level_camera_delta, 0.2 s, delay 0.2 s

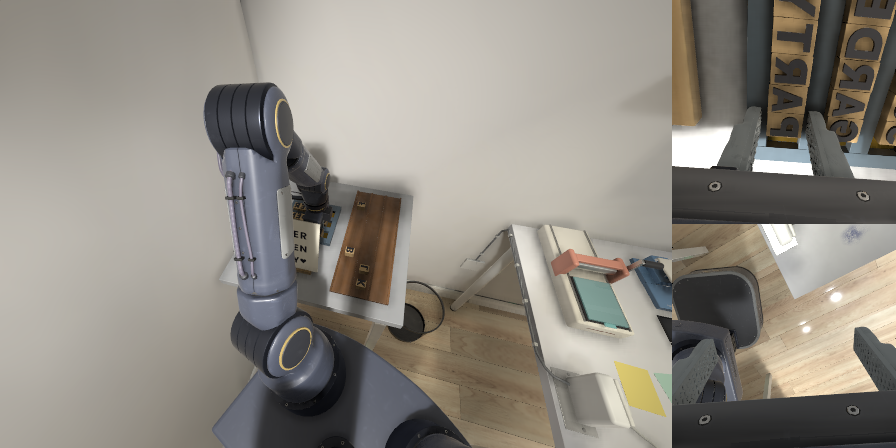R 530 249 -60, 0 100 0, 81 0 -59, 110. L -58 649 480, 0 100 0, 25 0 97, 36. Base. Head 36 52. Camera 1484, 0 79 62, 100 0 0

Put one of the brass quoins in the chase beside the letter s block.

R500500500 L493471503500492500500 B500500500 E499500
